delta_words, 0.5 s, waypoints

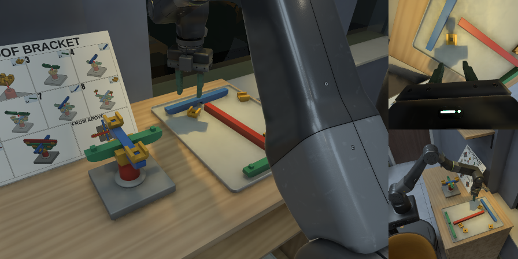R -7 374 722, 0 100 -1, 96 0 -28, 46. Base. Camera 488, 1 57 82, 100 -2 0

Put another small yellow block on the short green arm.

R right 12 down 57 away 48 cw 6 B500500500
